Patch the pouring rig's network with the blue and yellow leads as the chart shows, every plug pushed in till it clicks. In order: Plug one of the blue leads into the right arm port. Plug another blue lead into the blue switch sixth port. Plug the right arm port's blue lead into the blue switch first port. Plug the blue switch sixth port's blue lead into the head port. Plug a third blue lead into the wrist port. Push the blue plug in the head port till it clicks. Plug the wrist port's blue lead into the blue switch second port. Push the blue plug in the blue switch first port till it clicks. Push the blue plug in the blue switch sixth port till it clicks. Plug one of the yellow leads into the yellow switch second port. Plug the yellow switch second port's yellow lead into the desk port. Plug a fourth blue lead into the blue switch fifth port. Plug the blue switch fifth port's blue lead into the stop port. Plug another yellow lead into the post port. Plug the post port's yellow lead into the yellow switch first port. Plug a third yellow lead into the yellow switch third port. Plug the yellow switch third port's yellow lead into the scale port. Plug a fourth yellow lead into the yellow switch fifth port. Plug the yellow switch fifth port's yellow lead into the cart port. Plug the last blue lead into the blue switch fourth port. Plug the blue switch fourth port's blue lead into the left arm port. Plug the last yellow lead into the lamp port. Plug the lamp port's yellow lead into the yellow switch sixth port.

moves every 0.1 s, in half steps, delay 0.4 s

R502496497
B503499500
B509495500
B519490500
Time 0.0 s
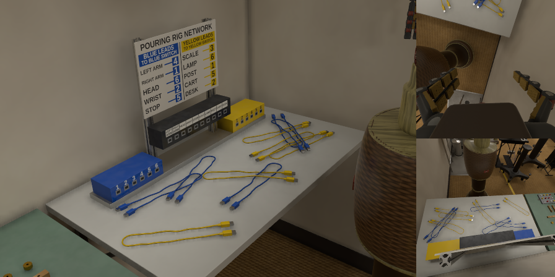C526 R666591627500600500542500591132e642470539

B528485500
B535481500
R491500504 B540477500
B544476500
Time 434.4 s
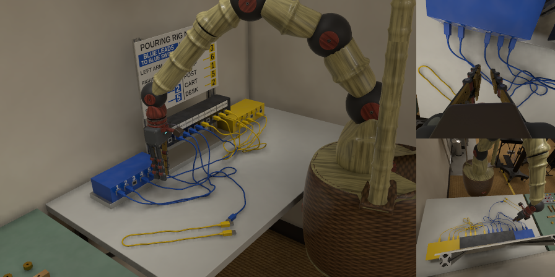C526 R450685577499600501545500589025e528544557

R559504475500460497500
R557504473500460497500
R559504472499460499500
R562502472500460500500
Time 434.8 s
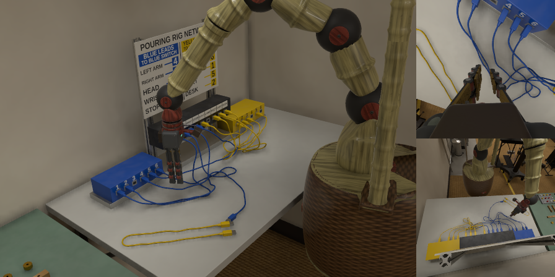C526 R465685570499600500514500599022e535538554

R564506469500460500500
R569510465500460500500
R570516464499460499500
R573522464499460499500
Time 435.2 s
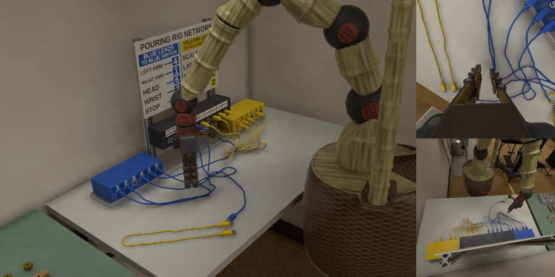C526 R476687564500600500486500599022e540534552

R572526462499460499500
R569528462500460500500
R563534465500460500500
R555536467500462500500
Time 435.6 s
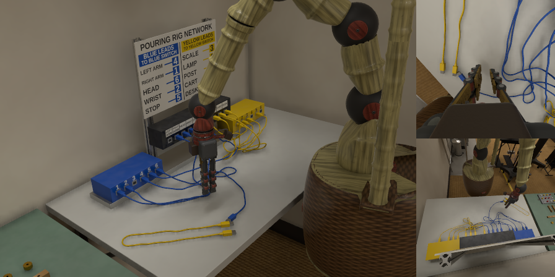C526 R490689557499600500458500591022e545531548

R540532476499470499500
R527524482499478499500
R514512492
R509504497499496501500
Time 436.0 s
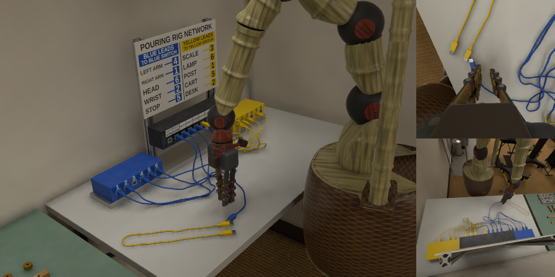C526 R502695550500600500437500578022e547531545

R503496500
hold
hold
hold
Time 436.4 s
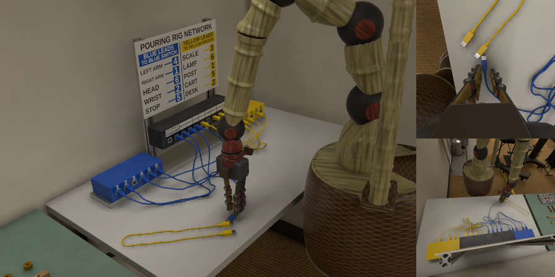C526 R509702545501600500423500563022e545534543

R501498501
hold
hold
hold
hold
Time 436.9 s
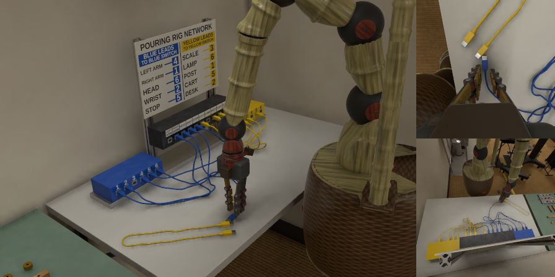C526 R509701545500600499422500563022e545534543

R501500499
R502504496500498500500
R502508496
R501510499
R501512499
R503512500
R503510500
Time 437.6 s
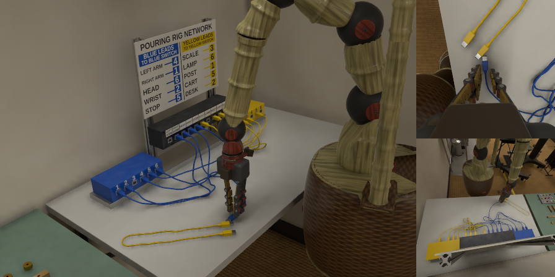C526 R509702544500600499422500562022e545535543

R503506500
hold
hold
hold
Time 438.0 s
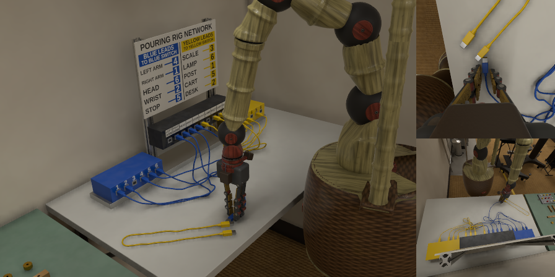C526 R509705544500600499422500562022e542537543

R503498500500500500490
R503498500500500500490
R503498500500500500490
hold
R501498501500500500487
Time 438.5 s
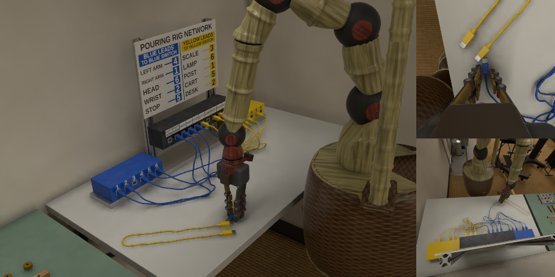C526 R509706544500600499422500562022e541538543

hold
hold
hold
hold
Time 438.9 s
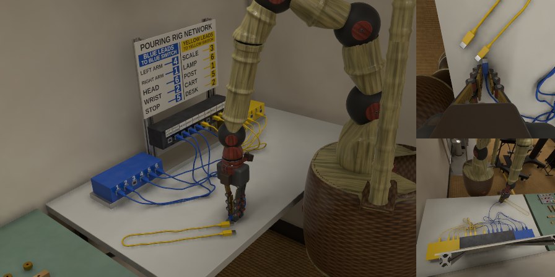C526 R509706544500600500422500562015e541538543

hold
hold
hold
hold
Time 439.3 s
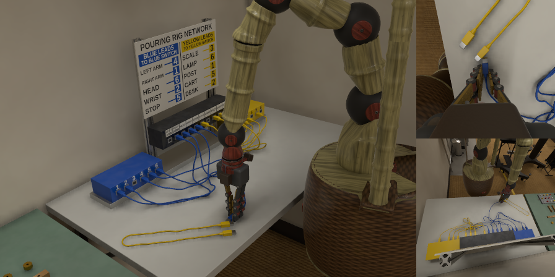C526 R509706544500600500422500562014e541538543

hold
R504482504500502500500
R503468509500504500500
R500450517500510500500
R498442524500516500500
R492438530500524500500
R491444534500530500500
R485450536500534500500
